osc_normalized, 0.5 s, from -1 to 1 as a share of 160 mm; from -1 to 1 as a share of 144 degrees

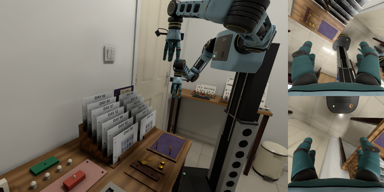R 337 -94 194, -1 0 -100, 0 100 0, 112, tips 19 -66 131, 19 66 131, -19 66 131, -19 -66 131. L 445 184 447, 0 0 -100, 10 -100 0, 112, tips 19 66 131, 19 -66 131, -19 -66 131, -19 66 131. Base. Camera 544 916 454, 2 -96 -28, -100 -5 8

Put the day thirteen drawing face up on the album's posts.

[-0.011, 0.007, 0.004, 0.000, -0.001, 0.000, -1.00, 0.000, 0.000, 0.000, 0.000, 0.000, 0.000, 0.000, 0.000, 0.000, 0.000, 0.000, 0.000, -0.014, 0.009, 0.004, 0.000, -0.001, 0.000, -1.00, 0.000, 0.000, 0.000, 0.000, 0.000, 0.000, 0.000, 0.000, 0.000, 0.000, 0.000, 0.000, -0.131, 0.531, -0.072]
